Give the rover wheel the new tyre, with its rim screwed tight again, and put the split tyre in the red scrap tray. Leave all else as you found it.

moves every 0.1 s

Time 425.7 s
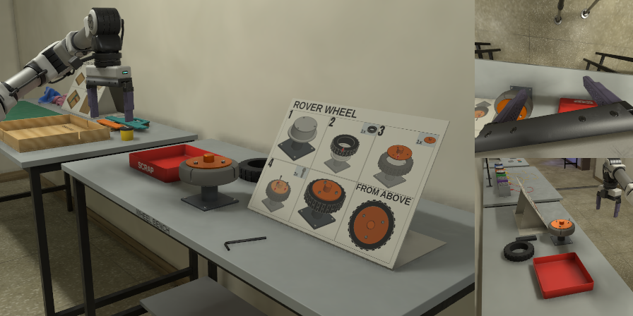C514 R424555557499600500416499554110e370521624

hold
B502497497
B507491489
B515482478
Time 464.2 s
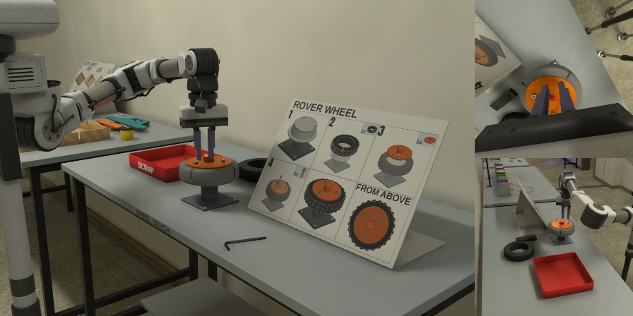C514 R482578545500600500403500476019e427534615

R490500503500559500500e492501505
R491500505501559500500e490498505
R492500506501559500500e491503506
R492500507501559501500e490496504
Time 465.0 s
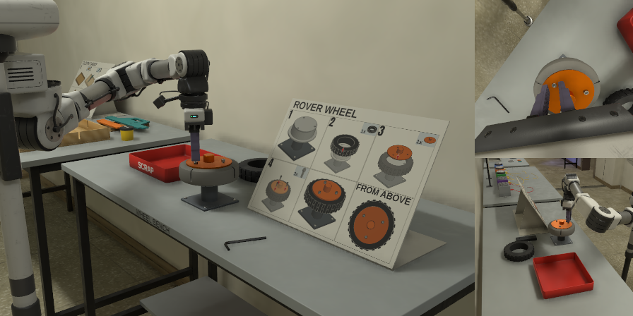C514 R476579550500600500501500600019e421535619

R499510501500557500500e506524502
R500507500501539500500
R500503500501517500500
R500500500
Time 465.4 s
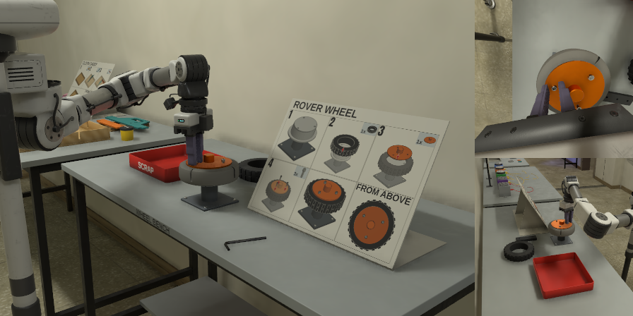C514 R476582550500600500546500589019e422542620

hold
R500500500500500500481
R500500500
hold
hold
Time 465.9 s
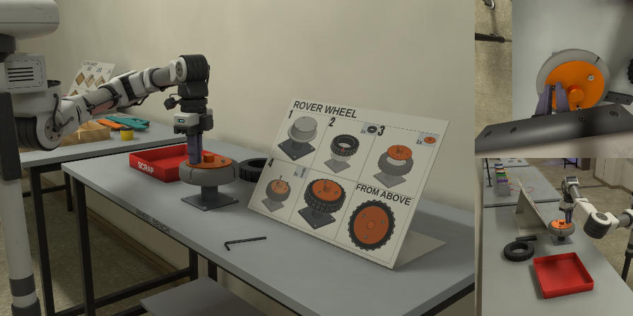C514 R476582550500600500546500589008e422542620

R500500500500498500500
R500500500500480500500
R500500500499456500500
R500500500499441500500
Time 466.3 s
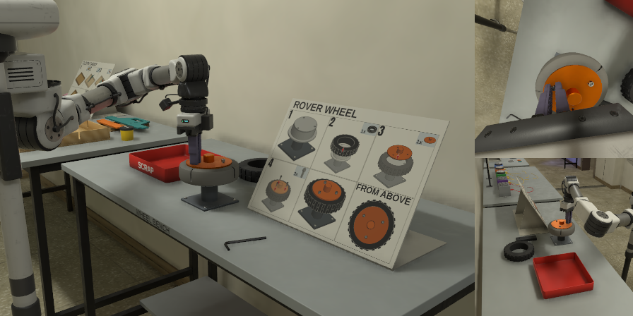C514 R476582550500600500528500596008e421539620

R500500500499438500500
R500500500500438500500
R500500500500438500500
R500500500499438500500
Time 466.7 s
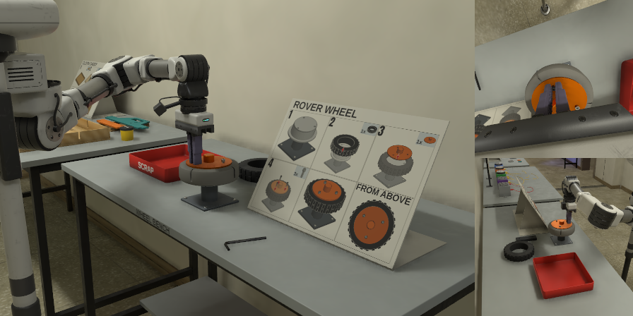C514 R476582550500600500434500575008e418530619

R500500500499438500500e495486497
R500500500499438500500e497491498
R500500500500438500500e500498499
R500500500500438500500e499496499
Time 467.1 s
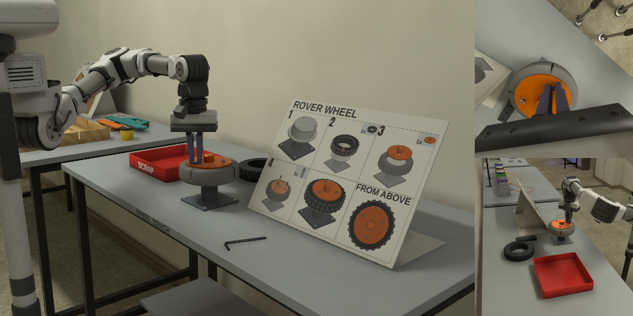C514 R476582550500600500400500494008e417525618

R500500500499438500500e500501500
R499500500499438500500e499499500
R499500500499438500500e501504501
R499500500499438500500e499498500
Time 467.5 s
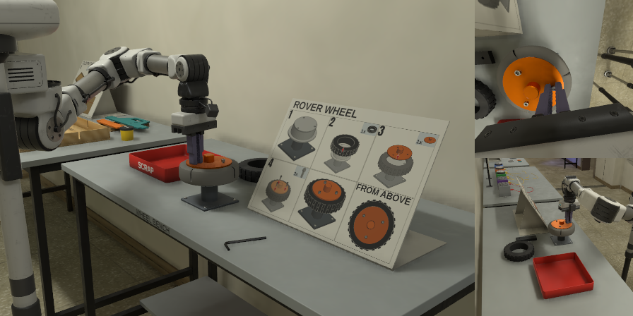C514 R476582550500600500433500425008e417525618

R499500500499438500500e501502500
R499500500499438501500e501500499
R499500500499439501500e502503500
R499500500500438500500e500498499
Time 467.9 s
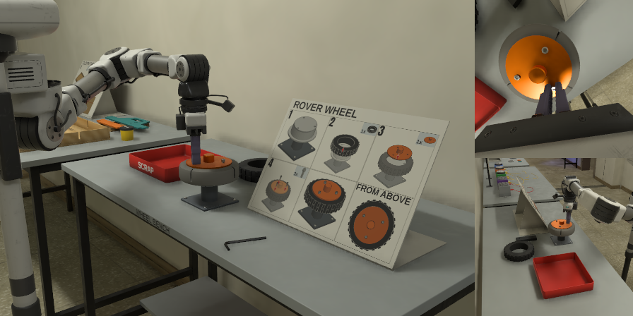C514 R476582550500600500528500404008e417525618

R499500500500438500500e500501500
R499500499499438500500e499498499
R499500499499438500500e500500500
R499500499499438500500
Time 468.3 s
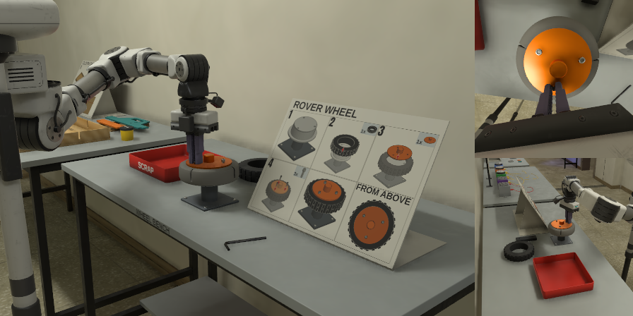C514 R476582550500600500593500462008e416525618

R499500499499440500500e499496499
R499500499499458500500e502505501
R500500499499482501500
hold
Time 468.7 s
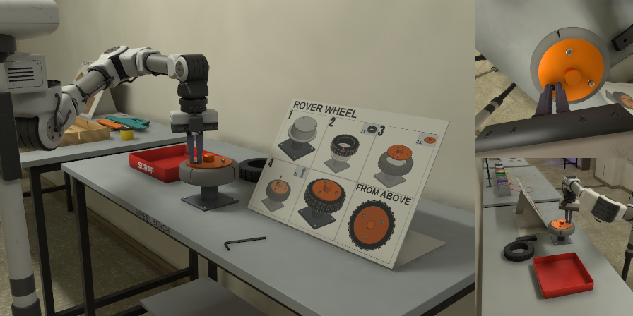C514 R476582550500600500598500521008e416524618

hold
R500500499500501500515
R500500499500501500508
hold
hold
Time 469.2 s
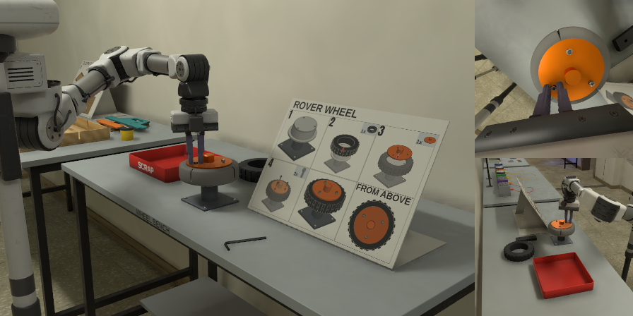C514 R476582550500600500598500521019e417524617

hold
hold
R500500500500509500500
R500500500500532500500
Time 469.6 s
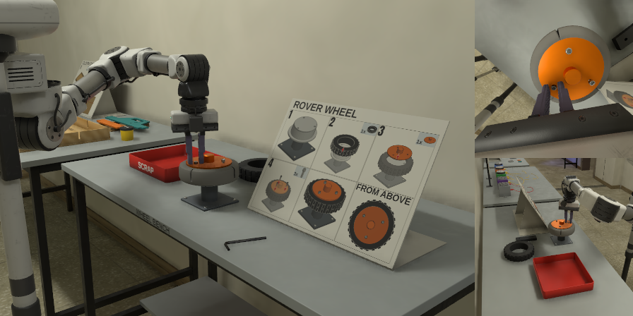C514 R476582550500600500599500516016e417525618

R500500500500552500500
R500500500500561500500e508526505
R500500501501562500500
R500500501501562499500
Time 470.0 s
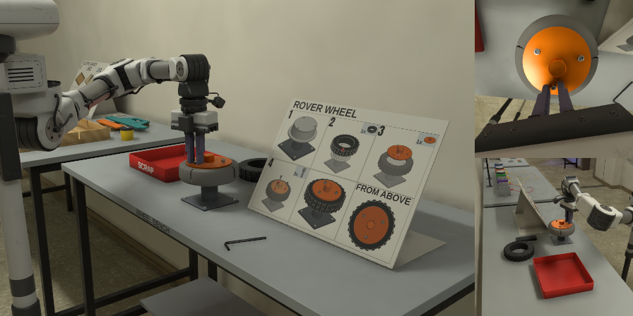C514 R476582550500600500579500439016e420534619

R500500500501562500500e503507501
R500500500501562500500
R500500500500562500500e500500500
R500501500500562500500e499500500
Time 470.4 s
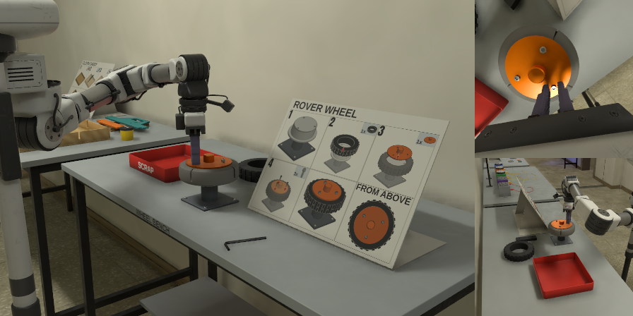C514 R476582550500600500502500400016e421537620

R500500500501562500500e500502501
R500500500501562500500e500500500
R500500500500562500500
R500500500500562500500e499496499
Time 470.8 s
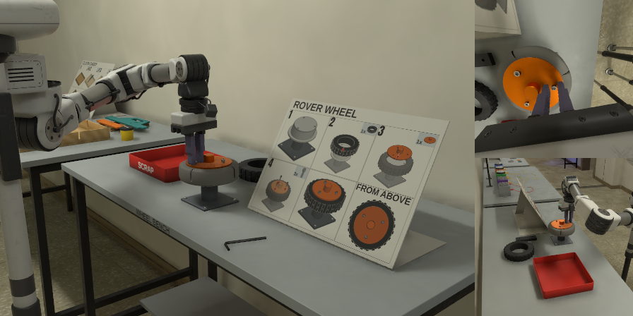C514 R476582550500600500423500436016e421538620

R500500500500562500500
R500500500501562500500e499496500
R500501500501562500500e501502500
R500500500501562500500e499494499
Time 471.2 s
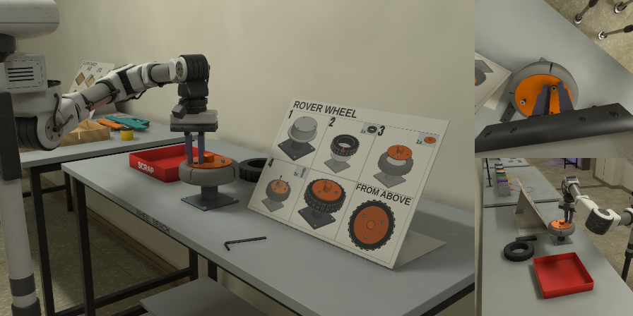C514 R476582550500600500402500520016e421537620

R500500500500562500500e500499499
R500499500500562500500e499499500
R500500500501562500500e500500500
R500500500501562500500e502503500
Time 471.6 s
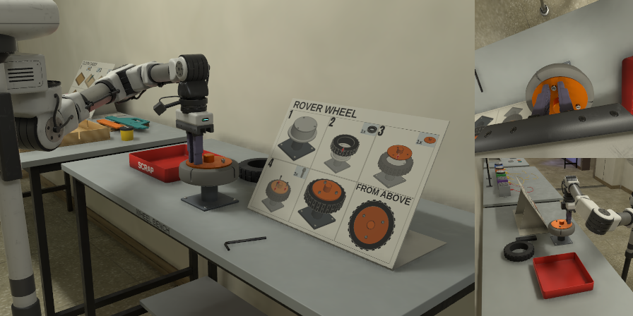C514 R476582550500600500455500589016e420537620

R500500500501562500500e500499500
R500500500500562500500
R500500500501553500500
R500501500500530500500
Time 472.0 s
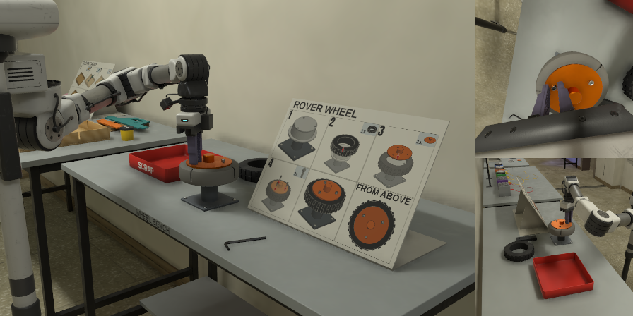C514 R476582550500600500538500593016e422540620

hold
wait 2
R500500500500500500484
hold
hold
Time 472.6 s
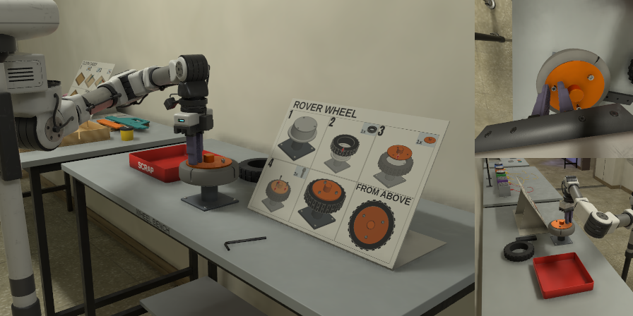C514 R476582550500600500546500589016e422541620

hold
hold
hold
R500500500500490500500
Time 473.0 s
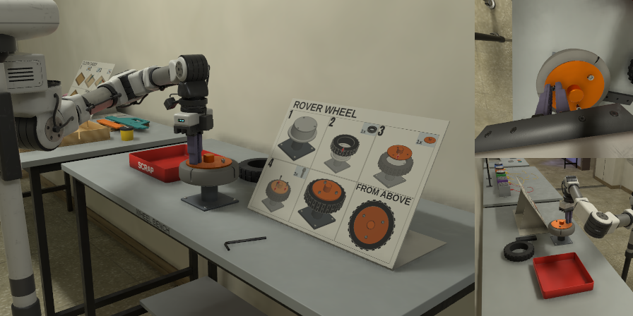C514 R476582550500600500545500590008e422541620

R500500499500468500500e496483498
R500500499500448500500
R500500500500439500500
R500500500499438500500
